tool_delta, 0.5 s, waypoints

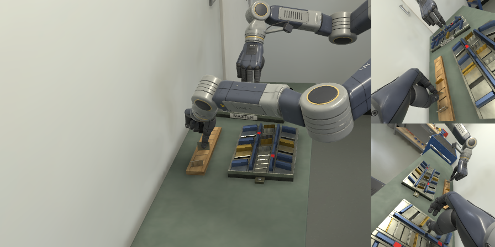R 172 657 1517, 0 100 0, -33 0 -94, 16, tips 15 31 125, 24 62 125, 6 62 125, -10 40 66, -22 39 60. L -3 686 1238, -14 99 7, 5 8 -100, 0, tips 15 -38 125, 17 -50 125, 6 -44 66, -10 -40 59, -21 -40 54. Base. Camera 759, -4 45 89, 100 8 0

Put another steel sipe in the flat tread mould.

R500500500500500500501t500500500i500500500m500500500l500500500 L548506491500500500500t502487495i501507497m500499496r500499497l500499498 B500500500
